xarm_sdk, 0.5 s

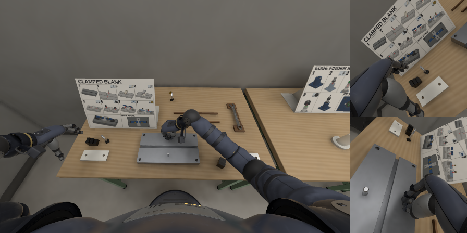R 447 29 51, -4 0 -100, 29 96 -2, 0, tips 15 38 124, 24 51 125, 6 54 125, -10 43 57, -22 41 52. L 350 430 193, 0 0 -100, -98 17 0, 96, tips 15 12 123, 21 -106 124, 4 -106 125, -13 -107 122, -28 -104 102. Base. Camera 124 -1 683, 59 -1 -80, -1 -100 0
right.set_servo_cartesian([446.6, 28.7, 51.5, -179.1, -2.1, 163.4])
right.set_gripper_position(1)
right.move_thumb(15.1, 37.6, 124.4)
right.move_index(23.8, 51.4, 125.3)
right.move_middle(5.6, 54.1, 125.1)
right.move_ring(-10.2, 42.7, 57.0)
right.move_little(-22.1, 41.4, 52.0)
left.set_servo_cartesian([350.2, 429.9, 193.3, 180.0, -0.1, -100.0])
left.set_gripper_position(850)
left.move_thumb(15.0, 12.0, 123.1)
left.move_index(21.1, -105.7, 124.2)
left.move_middle(4.0, -106.2, 125.3)
left.move_ring(-12.5, -106.9, 121.6)
left.move_little(-28.1, -104.4, 102.2)
base.move(0.0, 0.0, 0.0)

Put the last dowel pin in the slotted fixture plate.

right.set_servo_cartesian([446.7, 28.8, 51.7, -179.1, -2.1, 163.4])
right.set_gripper_position(157)
right.move_thumb(14.9, 27.3, 124.5)
right.move_index(23.8, 65.5, 125.4)
right.move_middle(5.6, 65.1, 125.2)
right.move_ring(-10.2, 42.7, 59.0)
right.move_little(-22.1, 41.4, 54.0)
left.set_servo_cartesian([350.1, 429.9, 193.3, 180.0, -0.1, -100.0])
